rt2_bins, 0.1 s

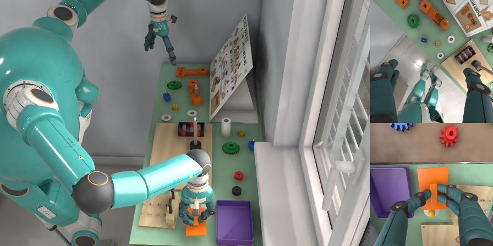R 479 -349 64, 0 0 -100, -100 8 0, 9, tips 0 -8 145, 12 18 146, -12 18 146. L 397 270 261, 0 0 -100, 60 -80 0, 126, tips 0 75 145, 12 -74 147, -12 -74 147. Base. Camera 414 -1147 1114, 3 76 -65, 100 -7 -3

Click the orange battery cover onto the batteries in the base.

0 129 138 143 128 128 119 255 128 128 128 128 128 128 128 128 128 128 128 128 128 128 128 0 128 128 128 128 128 128 128 128 128 128 128 128
